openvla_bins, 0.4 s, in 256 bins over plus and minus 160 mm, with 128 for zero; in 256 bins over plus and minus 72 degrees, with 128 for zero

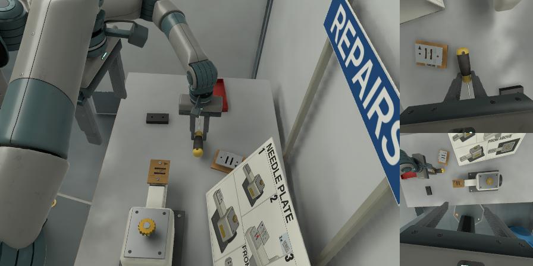R -180 -37 633, -4 60 80, -25 77 -59, 110. L -4 9 1089, -4 66 75, -100 -6 0, 27. Base. Camera 870, 4 -66 -75

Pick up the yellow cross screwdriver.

147 120 151 146 127 123 199 119 107 94 117 127 128 0 128 128 128
